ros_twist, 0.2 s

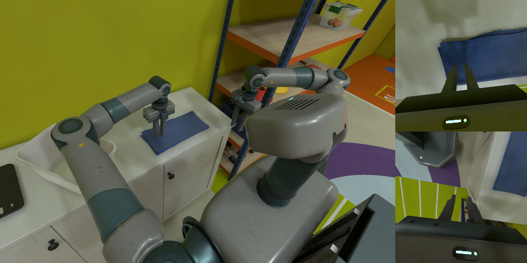R 392 -365 113, 0 0 -100, 100 2 0, 35. L 598 -73 41, 0 -1 -100, 1 -100 1, 21. Camera 22 284 739, 49 -52 -70, -63 -77 13

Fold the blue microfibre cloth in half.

right_twist: {linear: {x: 0.000, y: 0.000, z: 0.000}, angular: {x: 0.00, y: 0.00, z: 0.00}}
right_gripper: {position: 0.035}
left_twist: {linear: {x: -0.001, y: 0.057, z: -0.033}, angular: {x: 0.00, y: 0.00, z: 0.00}}
left_gripper: {position: 0.021}
